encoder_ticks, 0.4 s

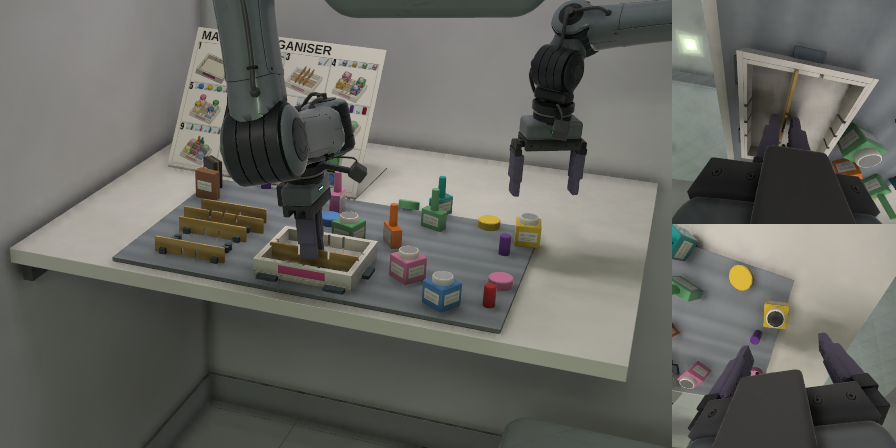R joints 9 59 -44 120 -76 -43 129, 257 -296 126, 0 0 -100, 0 -100 0, 94. L joints -28 -3 -25 108 51 -80 34, 212 109 45, -6 -11 -99, 89 -46 0, 17. Torso joints 585. Base. Camera -1319 312 767, 90 -14 -40, -14 -99 3
2147,2725,1543,3410,1180,1562,3514,94,1726,2009,1759,3272,2624,1138,2434,17,585,0,0,2048

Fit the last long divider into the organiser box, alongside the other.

2147,2726,1544,3409,1180,1563,3514,94,1804,2149,1651,3339,2709,1022,2503,17,585,0,0,2048
